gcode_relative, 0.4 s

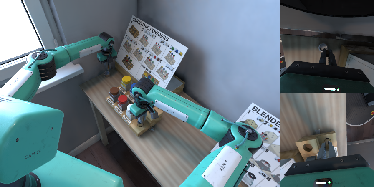R 515 -69 904, 0 0 -100, -87 49 0, 11. L 824 282 867, 7 10 -99, 83 -55 0, 8. Base. Camera 64 -219 1624, 62 22 -75, 36 -93 2

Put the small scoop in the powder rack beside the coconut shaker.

T1 G91 G1 X-0.1 Y-0.7 Z-2.7 A0.0 B0.0 C0.0 S8.5
T2 G91 G1 X0.0 Y0.0 Z0.0 A0.0 B0.0 C0.0 S6.2
